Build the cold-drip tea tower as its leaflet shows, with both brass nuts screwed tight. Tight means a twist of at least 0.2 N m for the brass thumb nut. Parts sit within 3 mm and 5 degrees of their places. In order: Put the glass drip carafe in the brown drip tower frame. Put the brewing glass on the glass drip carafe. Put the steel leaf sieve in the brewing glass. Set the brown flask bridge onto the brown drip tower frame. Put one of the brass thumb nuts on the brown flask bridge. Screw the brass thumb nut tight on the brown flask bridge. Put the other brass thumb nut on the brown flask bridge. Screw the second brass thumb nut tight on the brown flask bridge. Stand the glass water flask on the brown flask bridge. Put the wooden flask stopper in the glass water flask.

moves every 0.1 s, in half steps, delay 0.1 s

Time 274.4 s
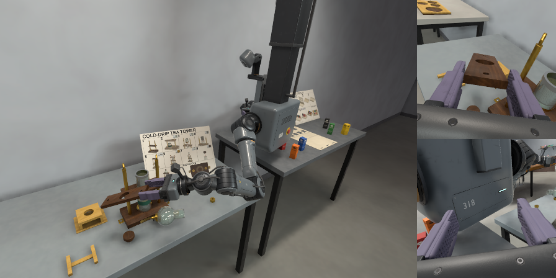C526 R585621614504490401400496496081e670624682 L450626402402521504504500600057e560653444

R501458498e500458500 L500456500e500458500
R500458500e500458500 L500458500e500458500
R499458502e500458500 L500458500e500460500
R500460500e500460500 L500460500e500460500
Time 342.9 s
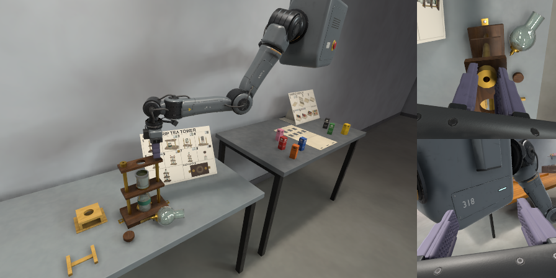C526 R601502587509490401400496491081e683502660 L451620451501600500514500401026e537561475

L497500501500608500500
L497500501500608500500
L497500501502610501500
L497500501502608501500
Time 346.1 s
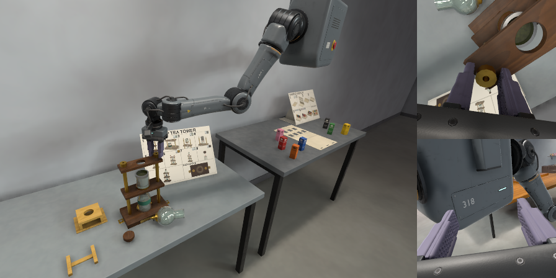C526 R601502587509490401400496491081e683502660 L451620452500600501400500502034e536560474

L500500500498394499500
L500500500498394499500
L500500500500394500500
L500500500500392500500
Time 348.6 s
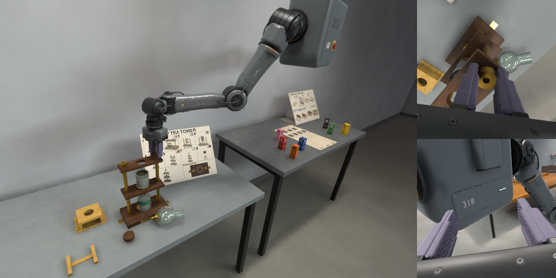C526 R601502587509490401400496491081e683503660 L452621452500600500581500442024e535560478

L496500499500612500500
L496500499502610501500
L496500499502610501500
L496500499499610502500
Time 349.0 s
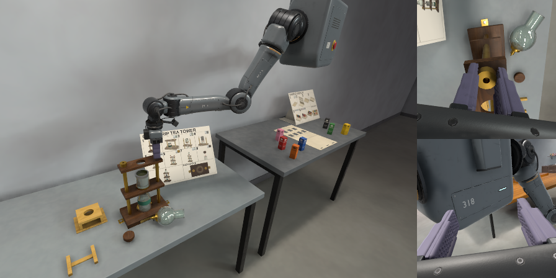C526 R601502587509490401400496491081e683503660 L452621451501600500511500401024e537561477

L496500499499610502500
L496500501502610501500
L496500501501610503500
L497500501501610503500
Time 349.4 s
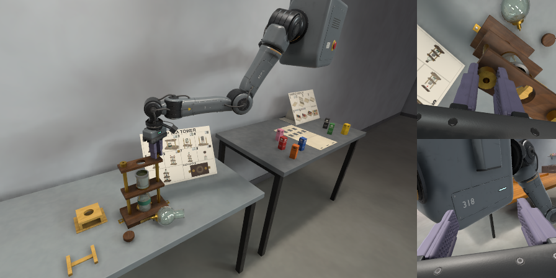C526 R601502587509490401400496491081e683503660 L452621451501600500442500418024e538561476

L497500501502610501500
L497500501500610500500
L497500501500610500500
L497500501500610500500
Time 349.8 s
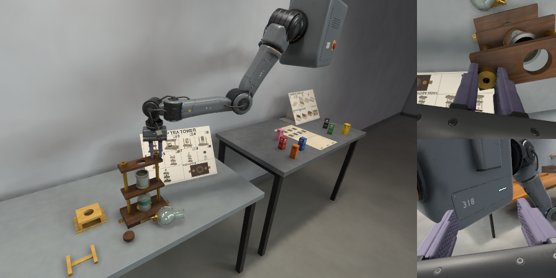C526 R601502587509490401400496491081e683503660 L451621451500600499400500498024e536560473

L499500502500610500500
L499500502500608500500e485488482
L499500502500608500500
L499500502500608500500
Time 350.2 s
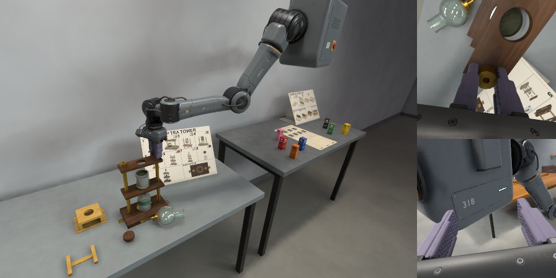C526 R601502587509490401400496491081e683503660 L451621451500600499425500566024e534558470

L499500502500608500500
L499500502500608500500e482476468
L499500502500606500510
L500500500500606500500
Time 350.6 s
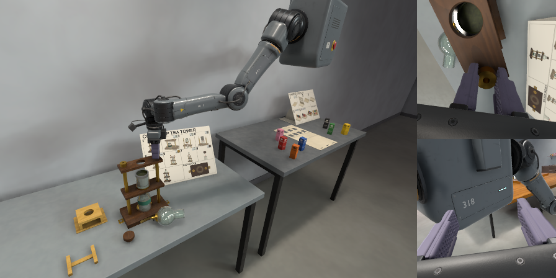C526 R601502587509490401400496491081e683502660 L451621451500600500509500600024e529552460

L500500500500600500500e487476465
L500500500500560500500
L502500501500512500500
L500500500500456500500
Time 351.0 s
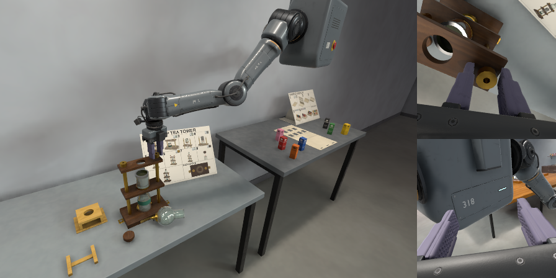C526 R601502587509490401400496491081e683503660 L451621452500600500561500579034e527549456

L500500500500412500500e510520531
L500500500500394500500
L500502500500392500500
L500500500500392500500e519528541
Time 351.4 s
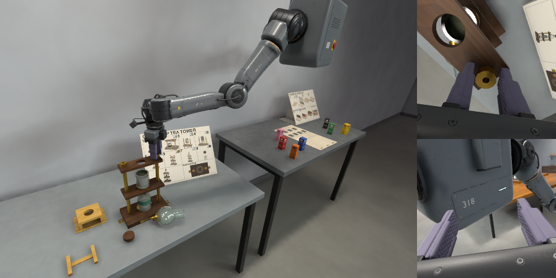C526 R601502587509490401400496491081e683502660 L451621452500600500501500600034e530553463

L500500500500392500500
L502500501500392500500
L501500498498394499500
L500500500498394499500
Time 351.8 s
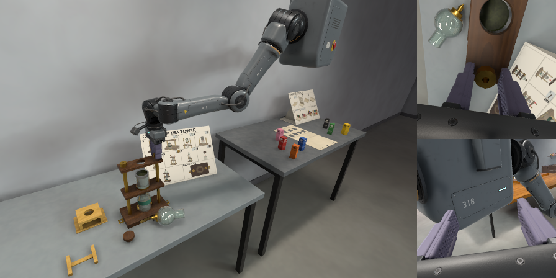C526 R601502587509490401400496491081e683503660 L451621451500600501426499567034e534558470

L499500502500394500500
L500500500500394500500
L500500500498392499500
L500500500498392499500
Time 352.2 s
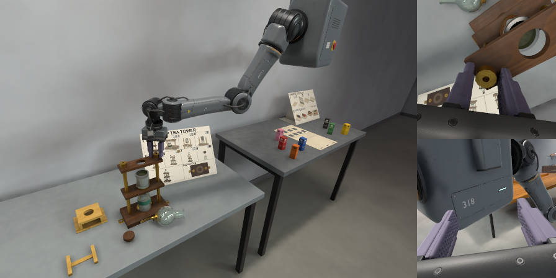C526 R601502587509490401400496491081e683503660 L451621451500600500400500491034e537561474

L500500500500394500500
L500500500500394500500
L500500500500394500500
L500500500500392500500
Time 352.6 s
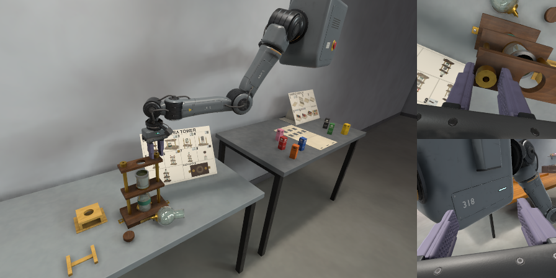C526 R601502587509490401400496491081e683503660 L451621451500600501440500420034e538562476

L500500500498392499500
L500500500498394499500
L500500500500394500500
L498500499500394500500
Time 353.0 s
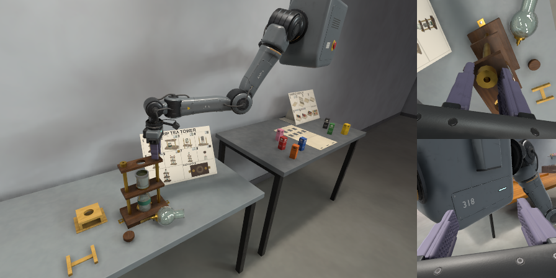C526 R601502587509490401400496491081e683503660 L451621451500600500519500402034e537561478

L498500499500392500500
L500500500500392500500
L500500500500394500500e474486508
L500500500500394500500
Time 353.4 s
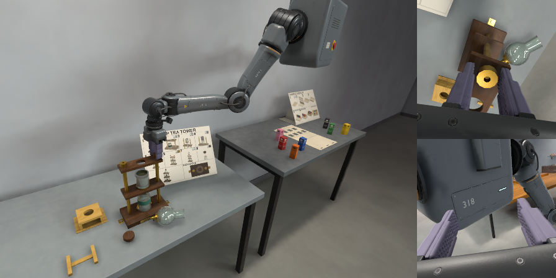C526 R601502587509490401400496491081e683503660 L451621451499600500580501440034e535560479

L500498500500392500466
L500500500501392498500
L500500500501402498500
L500498500498440499500
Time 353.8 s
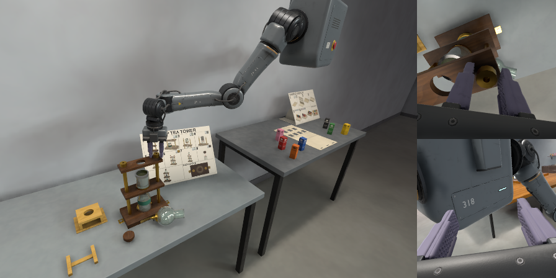C526 R601502587509490401400496491081e683503660 L451621451499600501596500528034e526555482

hold
L501500498500498500500
hold
hold
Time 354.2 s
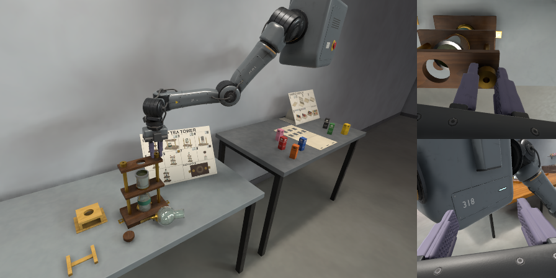C526 R601502587509490401400496491081e683503660 L451621452499600500590501544024e526555483

hold
L500500500501544498500
L500500500500588500500
L501500498500602500500
L501500498500602500500
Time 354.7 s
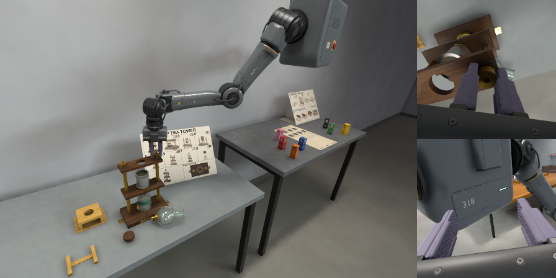C526 R601502587509490401400496491081e683503660 L451621452499600500600501504024e529557481

L501500498500602500500
L499500497500602500500
L499500497500602500500
L498500499498604499500
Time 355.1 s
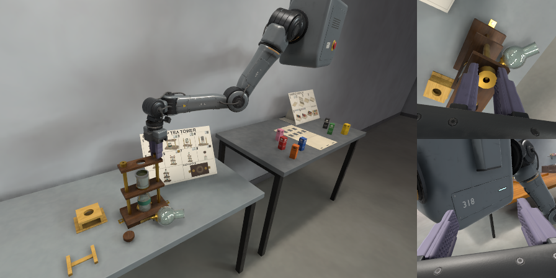C526 R601502587509490401400496491081e683503660 L451621452500600501567501426024e535560478

L498500499500604500500
L498500499500602500500
L498500499500602500500
L498500499500602500500
